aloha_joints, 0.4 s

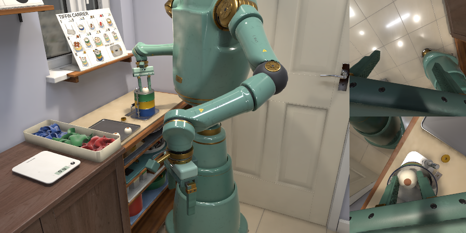R joints -39 28 31 122 92 -114 -54, 163 -412 957, 2 24 -97, 99 -10 0, 38. L joints 20 62 -30 78 93 -91 30, 383 524 959, 0 0 -100, 0 -100 0, 110. Torso joints 508. Base. Camera 660 1142 1489, -36 -84 -40, -91 41 -3
[0.354, 1.084, -0.529, 1.361, 1.616, -1.592, 0.521, 1.00, -0.681, 0.494, 0.549, 2.123, 1.603, -1.982, -0.950, 0.34, 0.508, 0.000, 0.000, 0.000]

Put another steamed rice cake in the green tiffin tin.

[0.354, 1.084, -0.529, 1.360, 1.616, -1.592, 0.521, 1.00, -0.664, 0.478, 0.533, 2.093, 1.568, -1.965, -0.979, 0.31, 0.508, 0.000, 0.000, 0.000]
